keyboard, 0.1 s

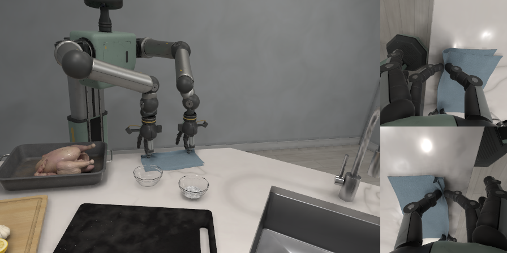R -146 568 1073, -1 100 1, -39 -1 92, 3, tips 0 -13 143, 23 83 142, 0 8 144, -23 83 143. L 31 569 1144, 1 100 0, 39 0 -92, 0, tips 0 11 144, 23 -84 143, 0 -7 144, -23 -83 143. Camera 593, 3 37 93, 100 -7 0

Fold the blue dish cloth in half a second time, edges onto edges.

R> a1 w2 z53 thumb 0 -2 0 index 0 2 -1 middle 0 3 0 L> a2 w3 z40 thumb 0 3 0 index 0 -4 -4 middle 0 -4 1 ring 0 -1 -1
